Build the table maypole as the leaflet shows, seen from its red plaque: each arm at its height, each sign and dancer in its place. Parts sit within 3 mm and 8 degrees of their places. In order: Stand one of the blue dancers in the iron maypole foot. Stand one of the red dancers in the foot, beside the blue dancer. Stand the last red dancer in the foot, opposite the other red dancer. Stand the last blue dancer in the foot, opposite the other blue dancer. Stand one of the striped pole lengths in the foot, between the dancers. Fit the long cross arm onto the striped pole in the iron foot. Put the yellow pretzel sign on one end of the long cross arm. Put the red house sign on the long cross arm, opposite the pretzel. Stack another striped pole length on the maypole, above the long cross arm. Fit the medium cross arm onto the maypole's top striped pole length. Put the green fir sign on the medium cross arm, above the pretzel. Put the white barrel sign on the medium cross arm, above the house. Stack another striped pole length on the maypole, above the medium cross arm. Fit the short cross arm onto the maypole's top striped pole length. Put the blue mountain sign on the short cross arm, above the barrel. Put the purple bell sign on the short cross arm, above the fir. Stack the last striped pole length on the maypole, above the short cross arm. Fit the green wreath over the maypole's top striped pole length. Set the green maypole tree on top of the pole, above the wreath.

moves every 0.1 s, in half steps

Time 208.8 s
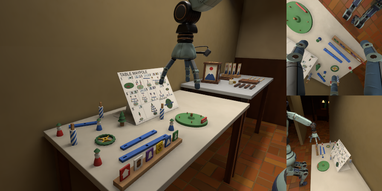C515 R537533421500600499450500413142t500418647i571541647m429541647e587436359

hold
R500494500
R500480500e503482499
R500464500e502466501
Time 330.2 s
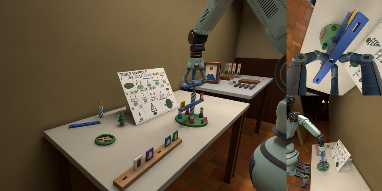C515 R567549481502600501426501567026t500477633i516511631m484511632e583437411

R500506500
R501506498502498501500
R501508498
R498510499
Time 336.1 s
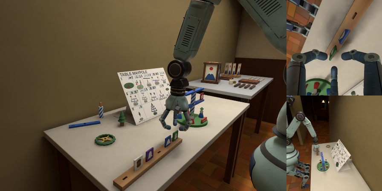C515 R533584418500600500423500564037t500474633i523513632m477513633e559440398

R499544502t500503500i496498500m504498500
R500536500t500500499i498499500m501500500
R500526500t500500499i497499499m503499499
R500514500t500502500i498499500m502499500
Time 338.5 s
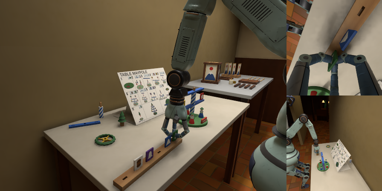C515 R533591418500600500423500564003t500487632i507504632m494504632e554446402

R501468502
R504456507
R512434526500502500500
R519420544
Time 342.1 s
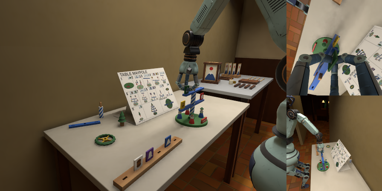C515 R553552464496600504427495568003t500487632i507504632m494504632e580432401

Rt500498500i502501500m498501500
Rt500495500i504502500m496502500
Rt500489500i511506500m489506500
Rt500486501i513507500m486507500
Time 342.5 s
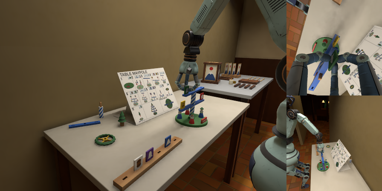C515 R553552464496600504427495568018t500479633i513508632m488508632e580432401

Rt500493500i511506500
hold
Rt500502499
hold
hold
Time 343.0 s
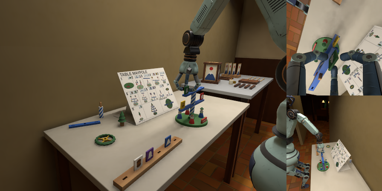C515 R553552464496600504427495568034t500475632i521512632m479512632e580432401

hold
R500484500
R500458500
R493440488
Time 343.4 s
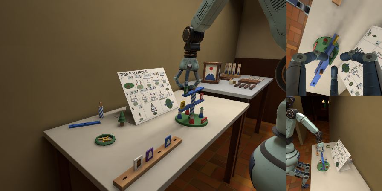C515 R553546464496600504427494568034t500475632i522512632m479512632e581431399

R479438468
R465458445
R452486423499498498500
R445512416
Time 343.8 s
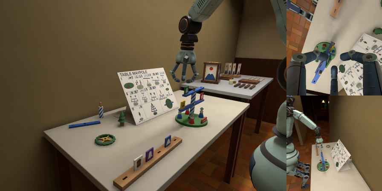C515 R544540451497600504427495568034t500475632i522512632m479512632e583426389

R444530413498498499500
R446540414
R446544414496498499500
R445546416
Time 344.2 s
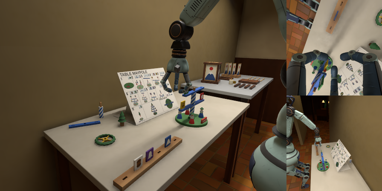C515 R532548432498600503426497567034t500475632i522512632m479512632e579426385

R447544418498498501500
R447544416498498501500
R447544416
R445546416498498499500
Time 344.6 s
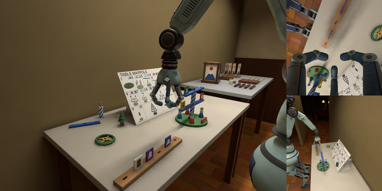C515 R521558414499600503425497566034t500475632i522512632m479512632e572428385

R446546414
R446544414498498501500
R447544416496498501500
R445546416
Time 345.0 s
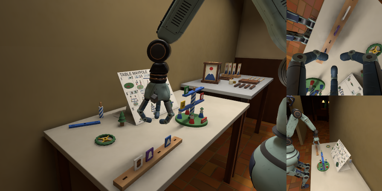C515 R510567396500600501424499565034t500475632i522512632m479512632e561433383

R445544416
R445544416498498501500
R449542419
R456538431498498499500
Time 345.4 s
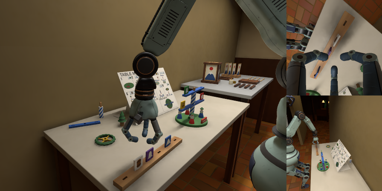C515 R498577378500600501424499564034t500475632i522512632m479512632e548440377

R466528448
R479516468
R493508488
hold
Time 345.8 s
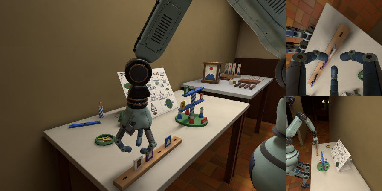C515 R495580372500600501423500564034t500475632i522512632m479512632e542444374

R499500502
hold
hold
R502518499498498499500t500504500i497498500m503498500
R502536499t500503499i497499499m502499499
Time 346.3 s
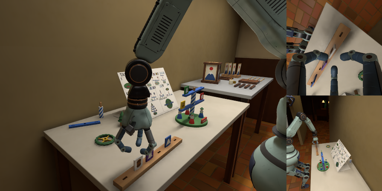C515 R495581372500600500423500564033t500476632i521512632m479512632e542445374

R502544501t500503500i497499500m502499500
R500544500i498499499m502499499
R500536500t500498501i501500501m499500501
R500526500t500501499i498498499m502499499
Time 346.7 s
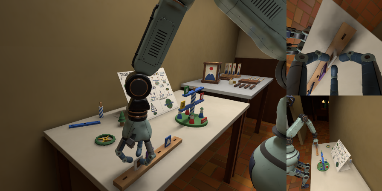C515 R495590372501600500423501563028t500478632i519511632m481511632e536451375

R500514500t500499500i501500501m499501501
Rt500502499i497499499m502499499
Rt500500501i500501501m500500501
hold
Rt500504501i497498501m503498501
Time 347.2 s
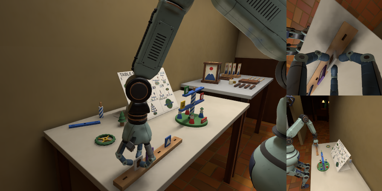C515 R495592372500600500423501563027t500478633i518511633m481511632e535452375

Rt500505500i496497500m504498500
Rt500505500i496497500m504498500
Rt500504500i495497500m504497500
Rt500504500i496497500m504498500
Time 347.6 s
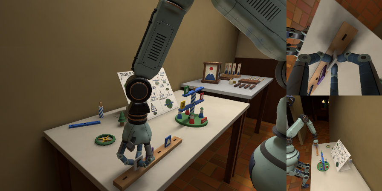C515 R495592372500600500423501563015t500484633i513507633m486508633e535452375

Rt500504500i495497500m504497500
Rt500504500i495497500m504498500
Rt500504500i495497500m504498500
Rt500499500i500500499m505497500
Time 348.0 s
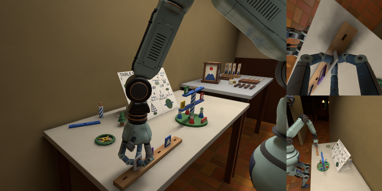C515 R495592372500600500423501563007t500488633i508505634m490506633e535452375

hold
Rm505497499
Rt500502499i499499499m501499499
Rt500505498i496497498m502498497
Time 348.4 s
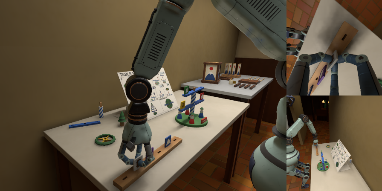C515 R495592372500600500423501563006t500486633i509506632m493505633e535452375

Rt500506497i493496497m504497496
Ri494496497
R500492500
R502482501i497497497
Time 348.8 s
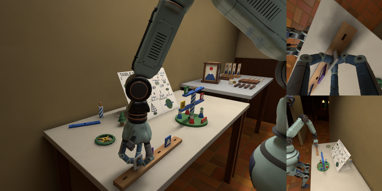C515 R495591372500600500423501563003t500487633i507505632m494505632e535452375

R502468501
R503456503
R514434518
R525420538
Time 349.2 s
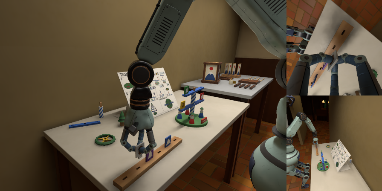C515 R497579375500600500423500563003t500488633i507505632m494505632e542445375

R541426558500502500500
R549442573
R556450581i497496497m503496497
R557456581
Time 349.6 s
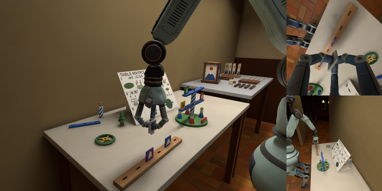C515 R508566390499600499423500564003t500488633i507505632m494505632e558434380

R559458584502502501500
R557460583
R559460584
R557460583502500499500
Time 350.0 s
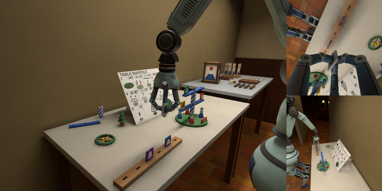C515 R521557408498600499424499565003t500488633i507505632m494504632e570429383

R559458584
R559458584
R558458585502502499500
R557460583
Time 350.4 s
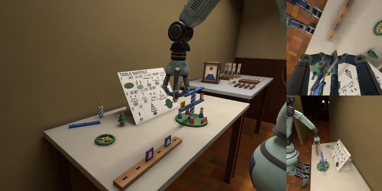C515 R533548426498600500424498565003t500488633i507505632m494504632e580425383

R557460583
R557458583
R559460584502502499500
R556462585
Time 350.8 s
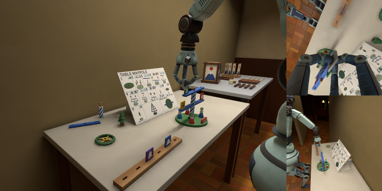C515 R546539444497600501425498566003t500488633i507505632m494504632e584424384

R558464585
R560468586
R560480588502502499500
R561492590
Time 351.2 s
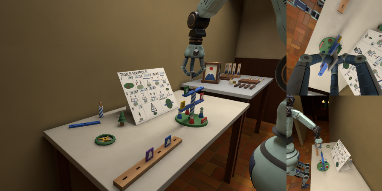C515 R559533463497600501425497567003t500488633i507505632m494504632e585426390

R561506590
R561514590502500501500m503495497
R562520588502502501500
R564522589
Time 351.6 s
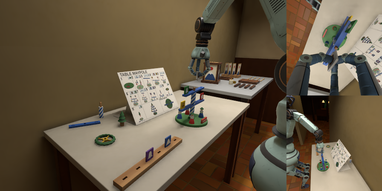C515 R572536482497600501426497567003t500487633i507505632m494504632e587432403

R560528586
R552534578
R536538553
R520536528
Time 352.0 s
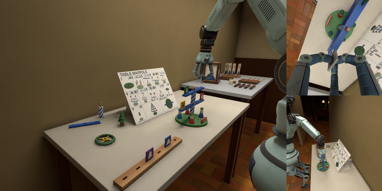C515 R582543496497600501426497567003t500487633i507505632m494504632e589440417

R507522512
hold
R500502500502500501500
hold
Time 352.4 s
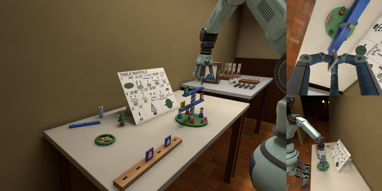C515 R583545497497600502426496567003t500487633i507505632m494504632e590441419

hold
R498504499
R496510501
R496512501499498502500i498495497
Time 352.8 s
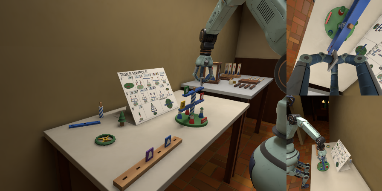C515 R582547497497600502426496567003t500487633i507505632m494504632e589442419

R496512501
R498512499499498502500
R500514500
R500514500
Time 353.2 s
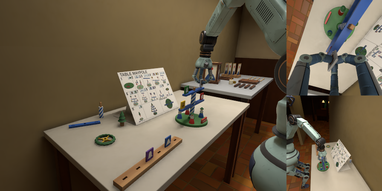C515 R582549497495600502425495566003t500487633i507504632m494504632e589443421

R500512500i496497497m504497496
R498510499
R499508498
R499506498
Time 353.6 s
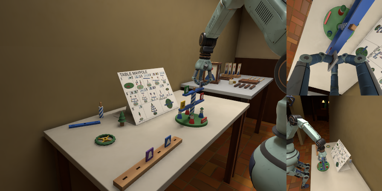C515 R581551497495600502425495566003t500487633i507505632m494504632e589443421

hold
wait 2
Rt500502499i498498499m502498499
Rt500500501i499500500m501500500
Rt500498500i502501500m498501500
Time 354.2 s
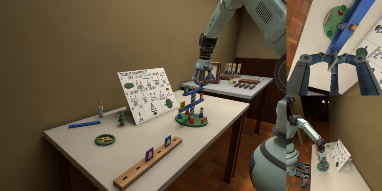C515 R581552497495600502425495566004t500487633i507505632m494505633e589443421

Rt500496500i504502500m496502500
Rt500490500i510505500m489506500
Rt500481501i517509501m482510500
Rt500487500m485508500
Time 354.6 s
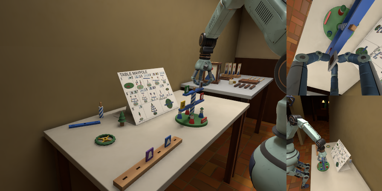C515 R581552497495600502425495566024t500477634i515509632m484510633e589443421

Rt500494500
Ri504502500
Rt500501499
R498486499t500501499
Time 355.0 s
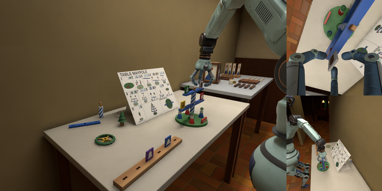C515 R581552497495600502425495566042t500470633i525514633m475515633e589443421

R496460499
R479444486
R451446467501500498500
R426458450499500498500
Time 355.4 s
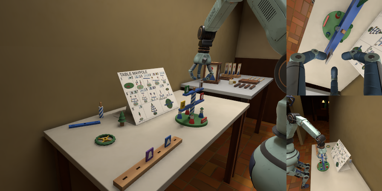C515 R576542493496600502425495566042t500471633i525514633m475515633e588439415

R416474441
R411486438499500498500
R409494437499500498500
R406498438
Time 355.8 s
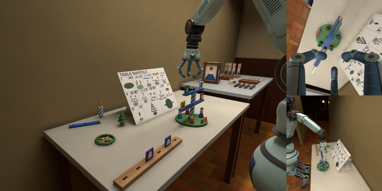C515 R557538480498600502425497566042t500471633i525514633m475515633e582434406

R408500439498500499500
R410510439
R420526444498500499500
R426544450496500499500
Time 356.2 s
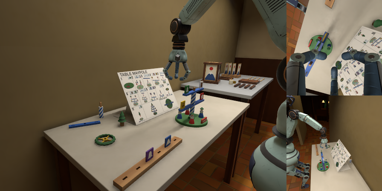C515 R538540467499600501425499566042t500471633i525514633m475515633e576433401

R431560455
R442560462
R456546470500500500500
R474528481
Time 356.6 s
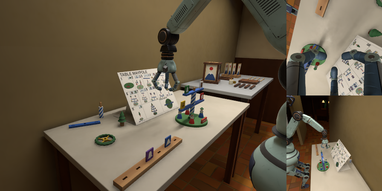C515 R526552459501600500425500567042t500471633i525514633m475515633e568438403

hold
hold
hold
R500500500
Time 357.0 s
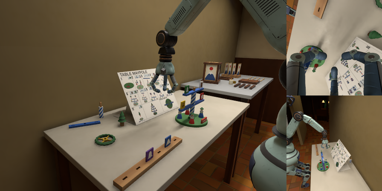C515 R524553458500600500425500566042t500471633i525514633m475515633e567438403

B501500500
B508498500
B522495500
B536492499
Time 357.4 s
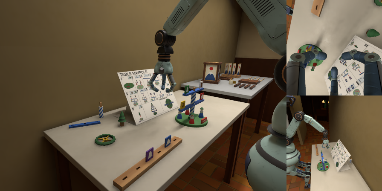C515 R521553462500600501425499567042t500471633i525514633m475515633e565438406

B548490499
B554489499
B556488500
B549489500
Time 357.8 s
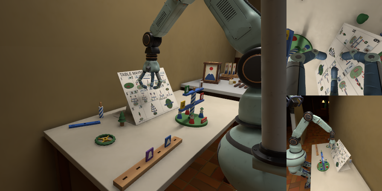C515 R507554482500600500425500567042t500471633i525514633m475515633e552438425

B540491499
B527494499
B512498500
hold
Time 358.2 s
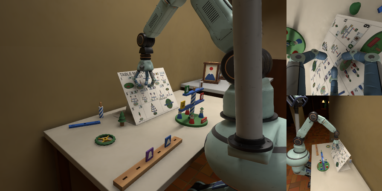C515 R501554491500600500426500567042t500471633i525514633m475515633e544438436

hold
hold
hold
hold
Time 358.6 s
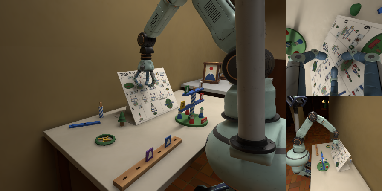C515 R502553490500600500426500567042t500471633i525514633m475515633e545438435

hold
R484476498
R464452497
R447430497
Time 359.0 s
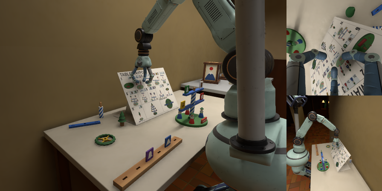C515 R497546489500600500426500567042t500471633i525514633m475515633e544438434

R437420496
R429418496
R423426495
R411442494
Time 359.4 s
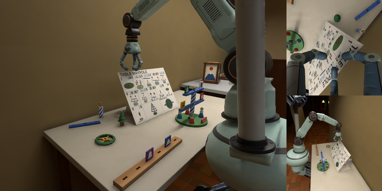C515 R481529489500600500426500567042t500471633i525514633m475515633e541438431

R403462494
R392482493
R394504494
R411530494
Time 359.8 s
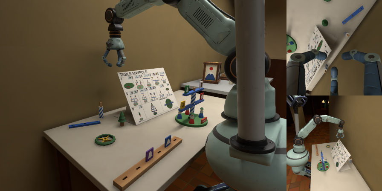C515 R458527487501600500425501567042t500471633i525514633m475515633e528449435

R427554496
R445578496
R455596497
R461604498
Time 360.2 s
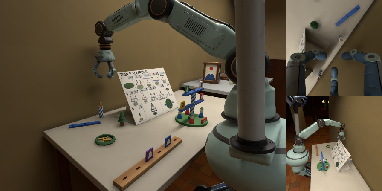C515 R447544486501600500425501567042t500471633i525514633m475515633e518462438

R466604497
R468604498
R469598498
R476578498
